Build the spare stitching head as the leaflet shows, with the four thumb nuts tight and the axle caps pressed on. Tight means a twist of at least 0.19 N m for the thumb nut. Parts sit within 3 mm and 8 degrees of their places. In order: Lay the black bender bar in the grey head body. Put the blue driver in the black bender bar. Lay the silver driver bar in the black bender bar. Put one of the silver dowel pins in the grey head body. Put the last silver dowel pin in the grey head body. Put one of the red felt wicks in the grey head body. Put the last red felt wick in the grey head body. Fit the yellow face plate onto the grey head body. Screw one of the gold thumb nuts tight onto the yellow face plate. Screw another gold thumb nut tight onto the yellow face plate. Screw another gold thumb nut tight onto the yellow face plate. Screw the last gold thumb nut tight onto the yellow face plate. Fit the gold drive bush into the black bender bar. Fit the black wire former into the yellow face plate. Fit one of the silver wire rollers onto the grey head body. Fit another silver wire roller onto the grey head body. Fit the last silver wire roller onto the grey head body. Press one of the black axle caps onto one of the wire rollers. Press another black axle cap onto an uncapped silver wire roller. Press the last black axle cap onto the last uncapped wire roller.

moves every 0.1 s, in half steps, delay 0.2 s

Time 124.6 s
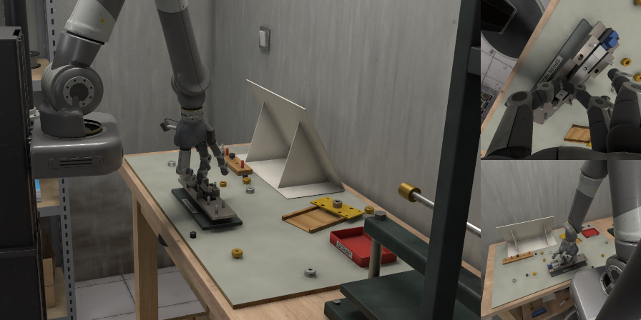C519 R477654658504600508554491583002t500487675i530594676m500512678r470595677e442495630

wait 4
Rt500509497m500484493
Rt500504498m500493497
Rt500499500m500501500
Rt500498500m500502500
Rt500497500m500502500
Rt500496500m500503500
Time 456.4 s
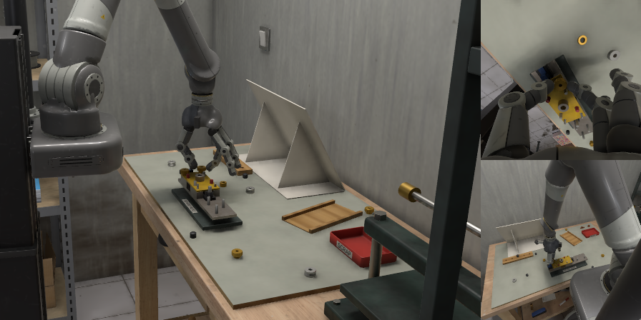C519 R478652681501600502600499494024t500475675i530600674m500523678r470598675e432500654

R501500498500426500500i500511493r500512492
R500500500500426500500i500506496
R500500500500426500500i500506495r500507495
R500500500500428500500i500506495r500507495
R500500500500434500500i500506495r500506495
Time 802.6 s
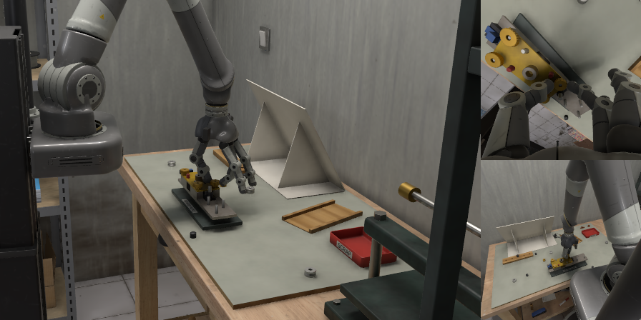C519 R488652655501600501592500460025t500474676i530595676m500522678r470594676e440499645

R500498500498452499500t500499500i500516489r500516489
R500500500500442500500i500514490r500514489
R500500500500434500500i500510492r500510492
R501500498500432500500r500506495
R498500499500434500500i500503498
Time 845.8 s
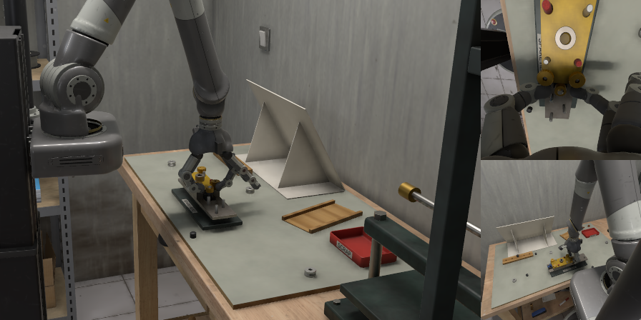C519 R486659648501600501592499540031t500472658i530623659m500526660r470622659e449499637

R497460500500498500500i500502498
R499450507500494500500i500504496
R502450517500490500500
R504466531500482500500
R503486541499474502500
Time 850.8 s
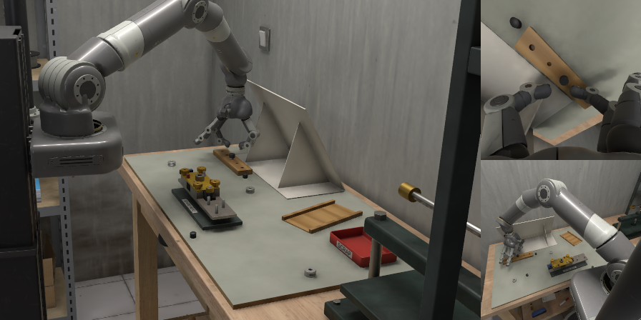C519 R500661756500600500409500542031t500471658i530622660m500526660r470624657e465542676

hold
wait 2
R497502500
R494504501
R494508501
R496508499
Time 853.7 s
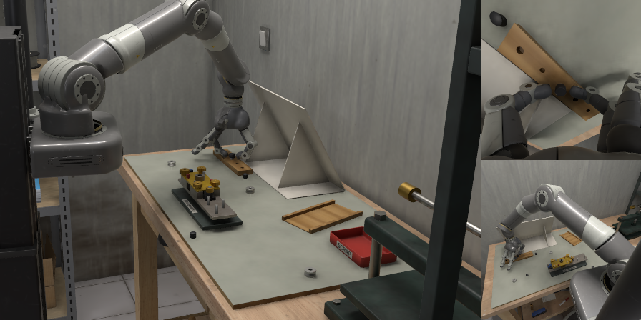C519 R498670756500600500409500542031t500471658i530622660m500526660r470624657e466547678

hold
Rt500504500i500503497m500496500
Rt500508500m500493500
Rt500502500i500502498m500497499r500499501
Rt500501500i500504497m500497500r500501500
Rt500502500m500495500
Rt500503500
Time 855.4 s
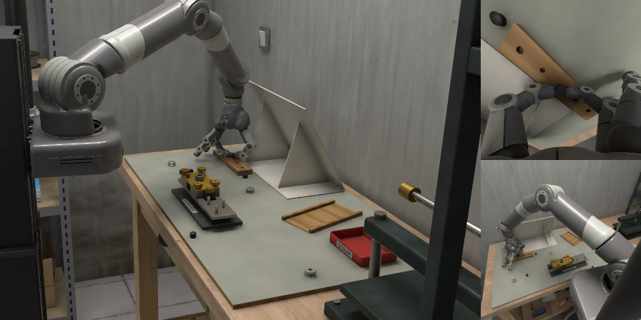C519 R498670756500600500409500542015t500478657i530612667m500516659r470611668e466547678

Ri500493504r500492505
R500498500i500493504r500492504
R500496500
R498492499i500495502r500497501
R498488499r500496502
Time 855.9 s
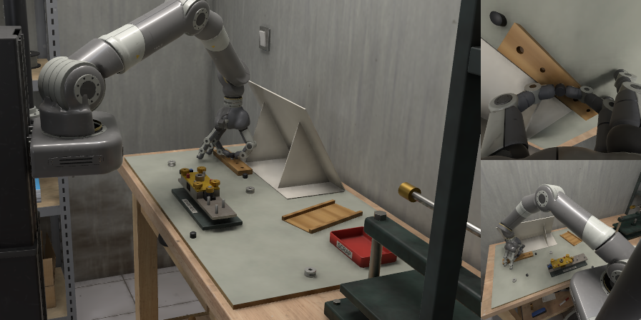C519 R498670757500600500409500542014t500479657i530601674m500516660r470598675e466547678

R500486500i500496501
R500484500i500496502
R500482500
R500478500
R500478500
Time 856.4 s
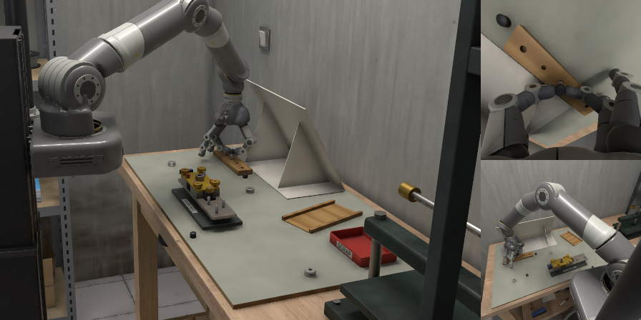C519 R498666757500600500409500542014t500478657i530595676m500516660r470595677e465544677

R501480498
R498474496500502500500
R495458491500504500500
R489452481500510500500
R483460466500518500500e479448478
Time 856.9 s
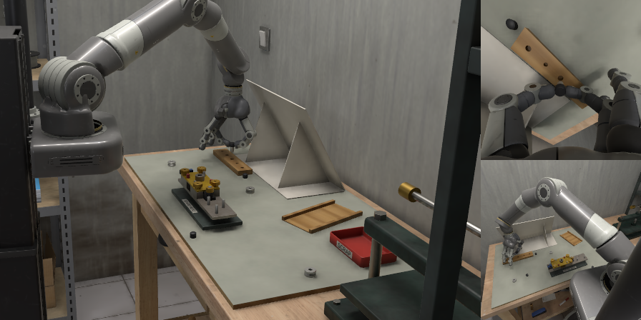C519 R498658756500600500410500543014t500478657i530594677m500516660r470595677e464539675

R479470456500524500500
R475472455499524502500
R476474453499524502500
R476476453499526502500
R476478453499526502500
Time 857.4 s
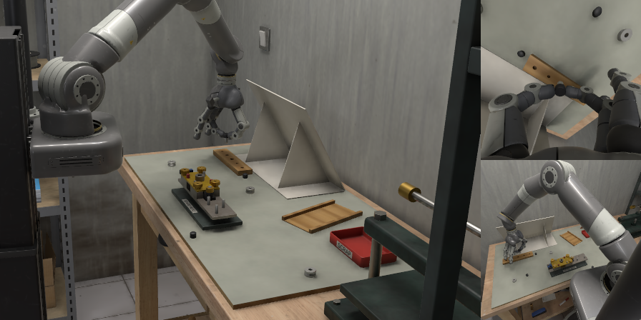C519 R492649745500600501421499562014t500478657i530594677m500516660r470595677e458524667

R479480456500526500500
R485486455500526500500
R487492454499528502500
R491498457499530502500
R491498460499530502500
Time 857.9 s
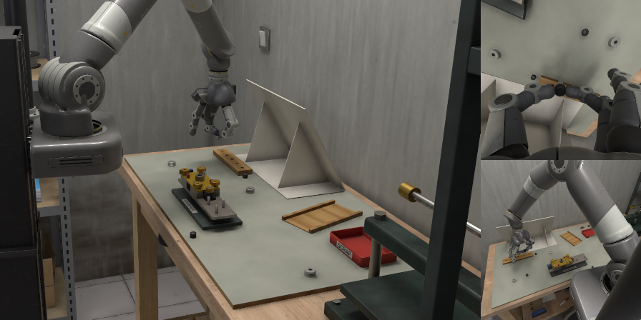C519 R488644731500600501440499580014t500479657i530594677m500516660r470595677e453513660

R492498458499530502500
R491498457499530502500
R491498457500528500500
R492498458498528499500
R492498458499530502500
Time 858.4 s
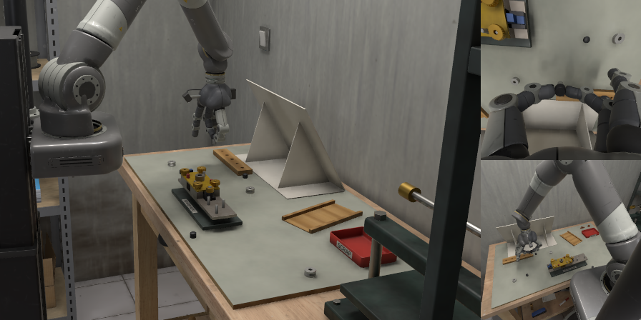C519 R486644719500600501466499594014t500478657i530594677m500516660r470595677e449508655

R492498458499530502500
R493496457500530500500
R492496458500530500500
R492498458499530502500
R494498459500528500500
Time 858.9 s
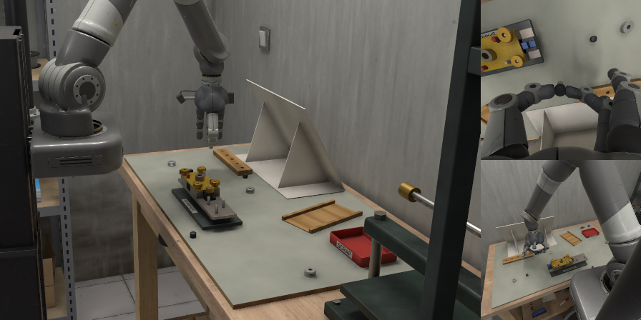C519 R484643707500600501495499600014t500478657i530594677m500516660r470595677e444503650

R492498458500528500500
R491496457500530500500
R492496455499530502500
R493498457499530502500
R492498458500530500500
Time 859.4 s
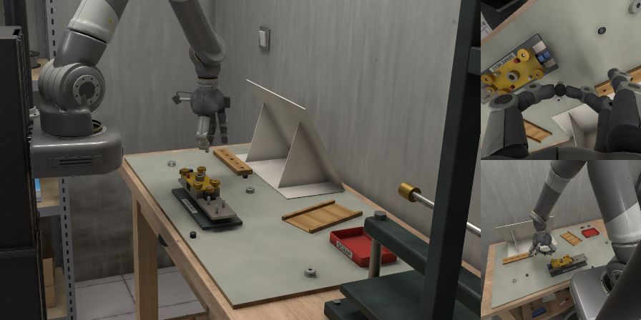C519 R482643695500600501524499597014t500478657i530594677m500516660r470595677e440499645

R492498458500530500500
R492498458499530502500
R494498459499530502500
R492498458498530499500
R489498459498530499500
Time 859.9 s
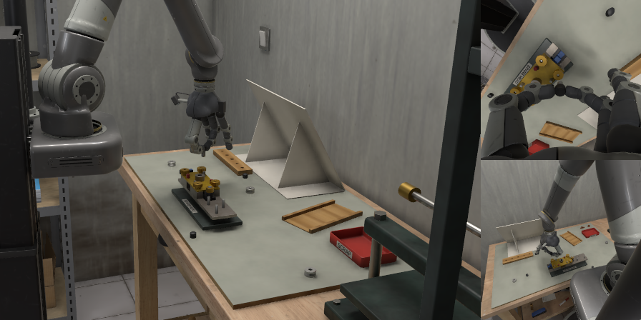C519 R481642682500600502552499586014t500478657i530594677m500516660r470595677e436495640

R489498459500528500500
R492500458500528500500
R494508462500528500500
R495518471500522500500
R498524480499514502500
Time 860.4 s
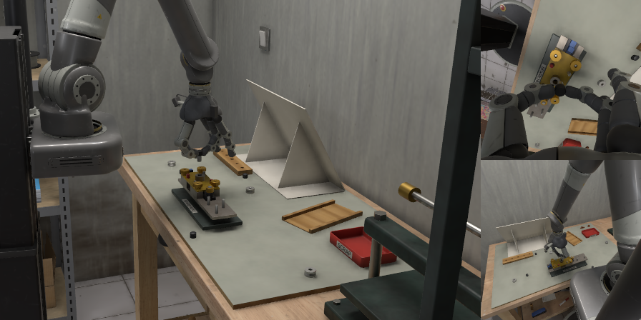C519 R478642671501600502572498570014t500478657i530594677m500516660r470595677e433493636

R499522492
R498516499
hold
hold
hold
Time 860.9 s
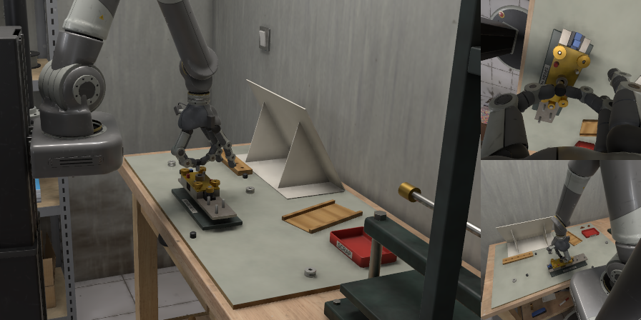C519 R478648668500600501578499563014t500478657i530594677m500516660r470595677e436494638

hold
R501500498
R504502498
R504504498
R504506498
R504506498501500498500
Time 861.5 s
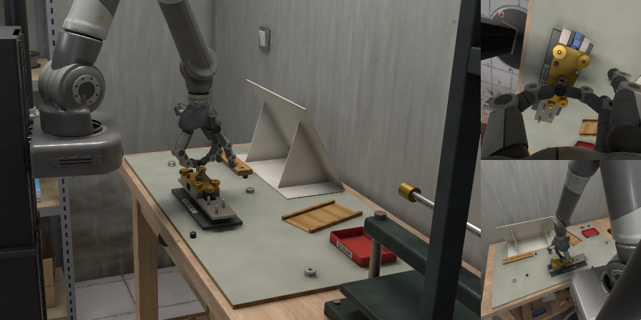C519 R478648667500600501578499563014t500478657i530594677m500516660r470595677e436495638

R506504499
R503502500
hold
R500500500
hold
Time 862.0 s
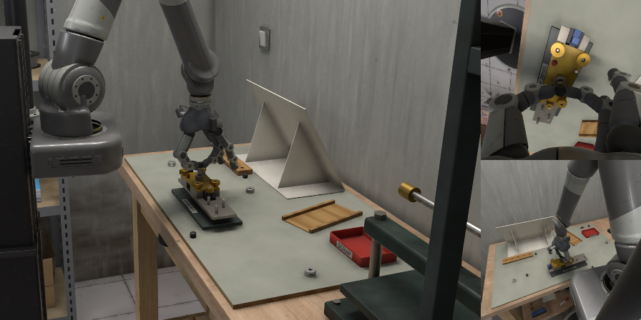C519 R479649667501600502578498563014t500478657i530594677m500516660r470595677e437495638

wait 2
R500500500m500490495
hold
R500502500
hold
R500502500
R500502500
R501504498
R501506498
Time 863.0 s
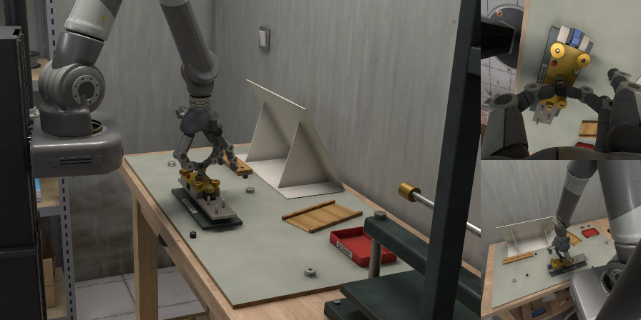C519 R479650667501600502578498563014t500478657i530594677m500516659r470595677e438496639

R500506500
R500506500
R500506500t500506498m500492497
R500506500
R500506500
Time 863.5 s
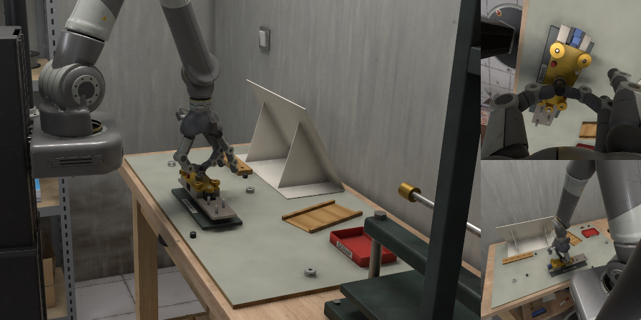C519 R479652667501600502578498563011t500480657i530594677m500514659r470595677e439497640

R500506500
R500506500t500504498m500493497
R500506500
R498506499m500494497
R498506499
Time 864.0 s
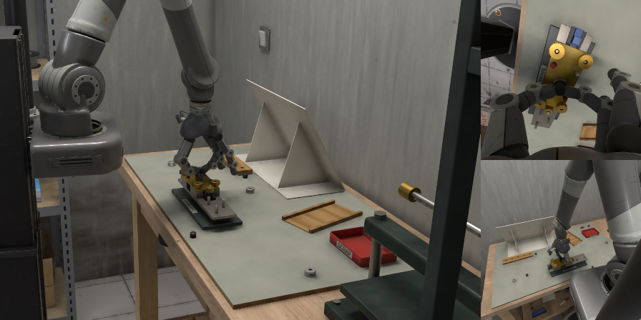C519 R479654667501600502578498563011t500480657i530594677m500514659r470595677e441497641

R500506500t500503499i500501499m500496499r500501499
R500506500t500502500i500504498m500497500r500504498
R498498499i500507497m500498500r500507497
Ri500508496m500498499r500507496
Ri500506497m500496498r500506497
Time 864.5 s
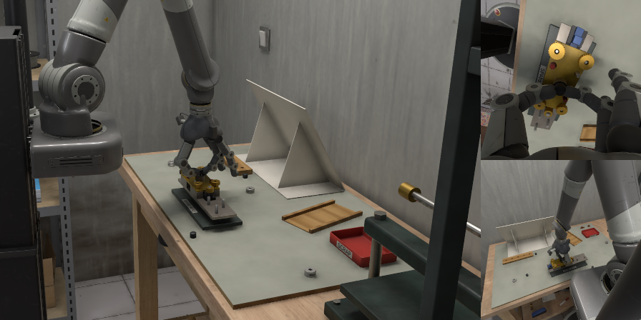C519 R479654667501600502578498563009t500481657i530598675m500513660r470598675e441498641

Ri500504497r500504497
Ri500503498r500503498
Rr500502499
Rt500501500i500501500m500498500r500501500
Rt500500499i500499501m500499500r500499501
Rt500498500i500498501m500501500r500498501
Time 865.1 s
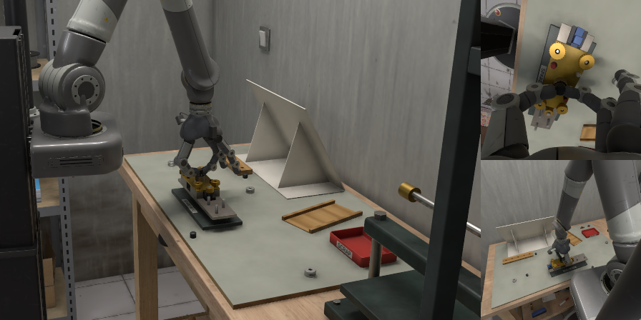C519 R479654667501600502578498563008t500481657i530605671m500513660r470605671e441498641

Rt500497500m500503499
Rt500496500m500504499
Rt500492500i500506497m500510500r500506496
Rt500490501i500513492m500512501r500513491
Ri500515490r500514490
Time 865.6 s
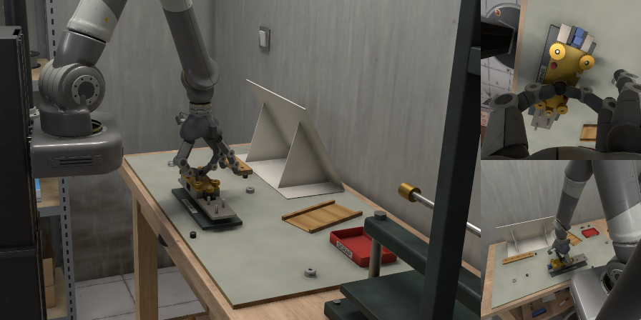C519 R479654667501600502578498563016t500478657i530603672m500517659r470604672e441498641

Rt500496500i500513490r500513491
Ri500509493m500502500r500509493
Ri500506495r500506496
hold
R500496500r500502499
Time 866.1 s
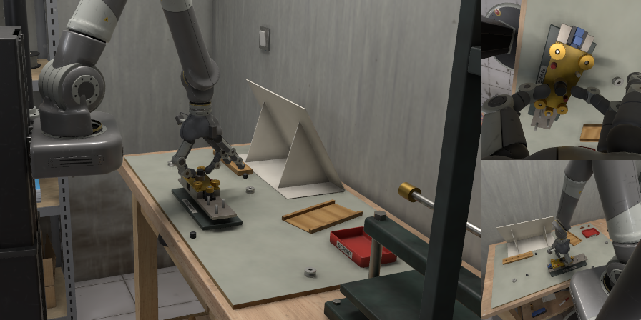C519 R479654667501600502578498563035t500470657i530621660m500528660r470621660e441498641

R500490500i500501499
R500480500i500502498
R500466500r500501499
R505460504500508500500
R512468507500518500500i500503497
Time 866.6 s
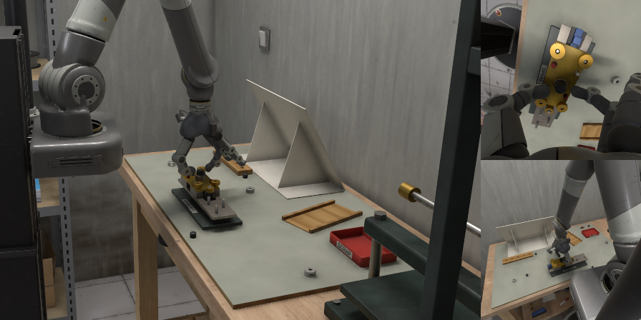C519 R479651667501600502578498563035t500469658i530623659m500528660r470623659e438495639

R520480513499526502500
R526492515499530502500
R526502515500532500500
R526504515500534500500
R526502515500532500500
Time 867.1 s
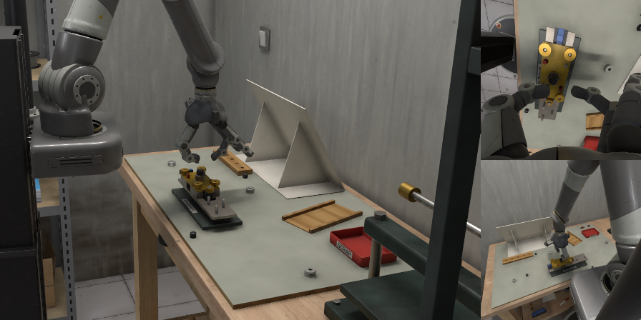C519 R483645669501600501588499547035t500469658i530623659m500528660r470623658e436495638

R523502516502532501500
R523504516503534500500
R526502515501532498500
R524502514500532500500
R525502517500532500500
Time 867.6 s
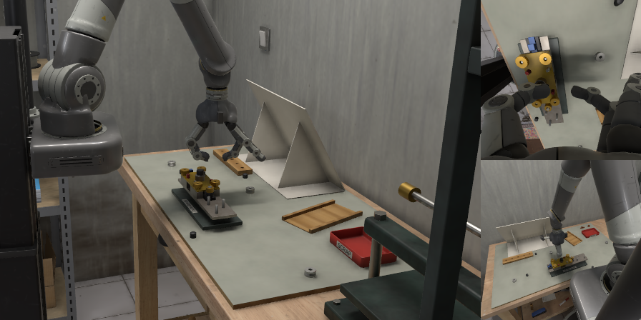C519 R490646673501600502599499516035t500469658i530622659m500528660r470623658e439498643

R523504516500532500500
R524502514501534498500
R523502516501532498500
R523502516500532500500
R525502517500532500500
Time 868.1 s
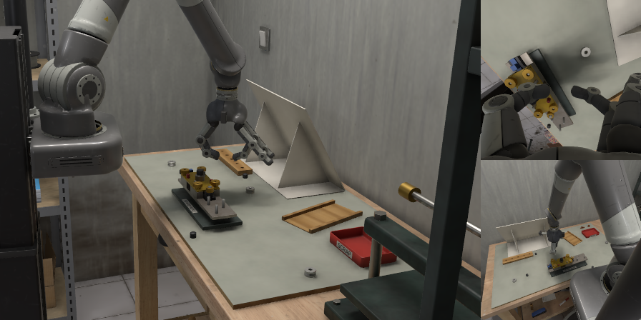C519 R496646677501600501598499481035t500469658i530622659m500528660r470623658e441502650

R526504515500532500500
R524502514500534500500
R524502514501534498500
R523504516501532498500
R524506514500532500500
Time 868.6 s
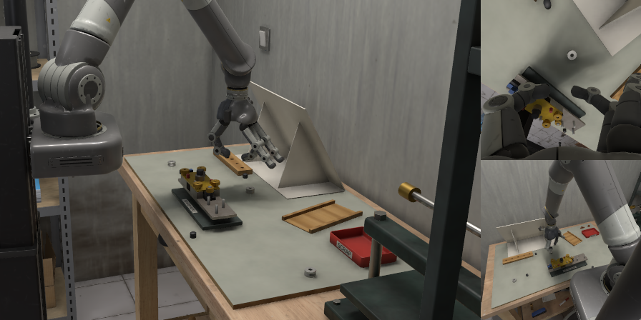C519 R502647681501600501588499453035t500469658i530622659m500528660r470623658e443505655

R526514515500530500500
R527530514500528500500
R527546511501522498500
R525558510501518498500
R518556506501512498500
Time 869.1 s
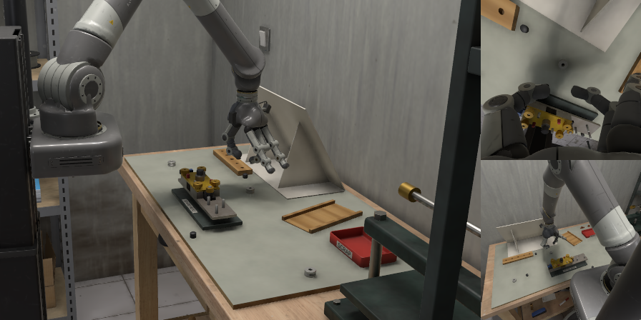C519 R508651686501600500570499429035t500469658i530622659m500528660r470623658e446511662

R509550505
R502538501
R500524500
R500512500
R501504498500500500500
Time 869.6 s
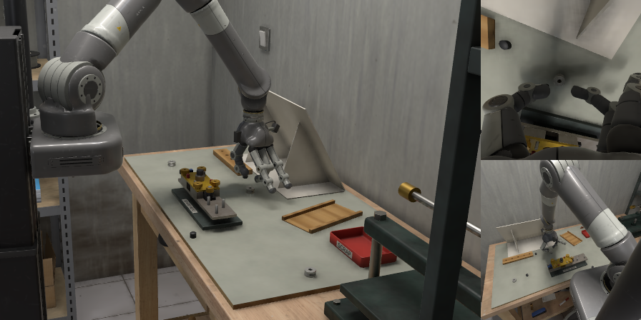C519 R512665688502600500563499422035t500469658i530622659m500528660r470623658e454521668

hold
hold
hold
R500502500
R499506502
R497508500
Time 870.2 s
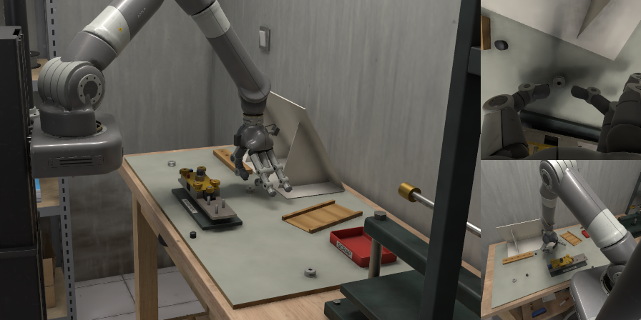C519 R512667687502600501563499422035t500469658i530622659m500528660r470623658e455522669

R497508500
R497510500
R497510500
R499508502
R499508502
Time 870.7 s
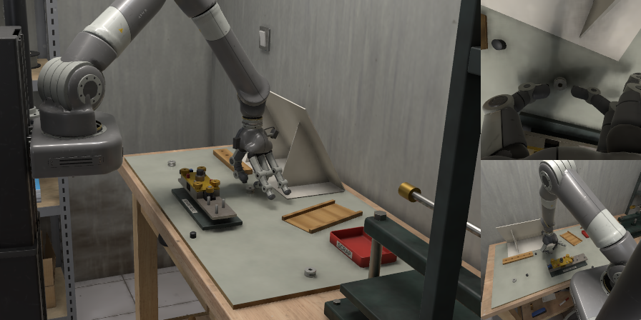C519 R512670688502600500563499422035t500469658i530622659m500528660r470623658e455523670

R500510500
R500510500
R500510500
R498510499
R498510499
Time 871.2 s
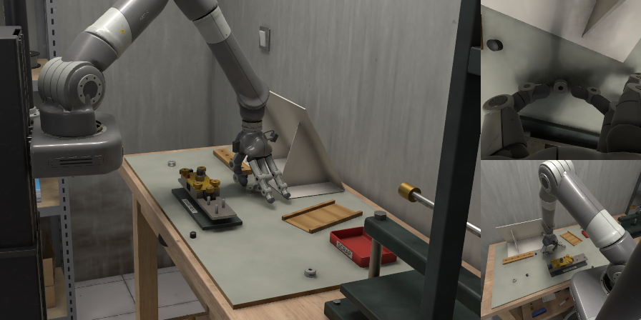C519 R512672688502600501563499422035t500469658i530622659m500528660r470623658e456525670

R499510502
R499506502
R500504500
hold
R500502500
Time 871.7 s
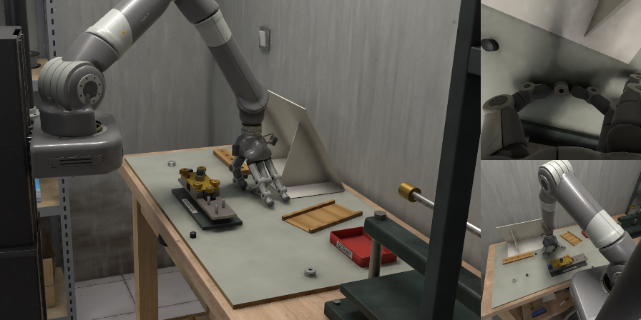C519 R511675688502600501563499422035t500469658i530622659m500528660r470623658e457527671

R500502500
R500502500
R500504500
Rm500501500
R500500500
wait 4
Rm500501501
Rt500505501i500502498m500495501
Rt500505500m500490500
Rm500495500
Rt500503500m500495500
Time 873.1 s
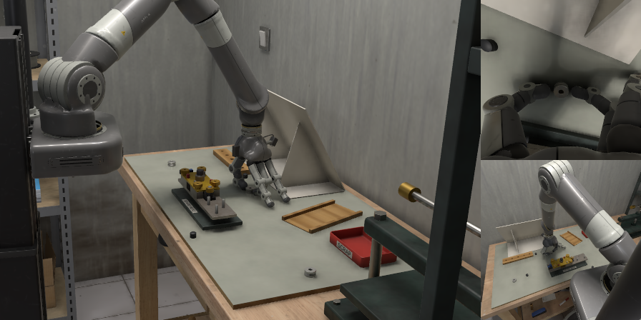C519 R512675688502600501563499422032t500471658i530622659m500527660r470623658e457527671

Rm500497500
Rt500503500
Rt500504500m500500499
Rt500501499m500498499r500501499
Rt500502498i500500499m500494497r500499501
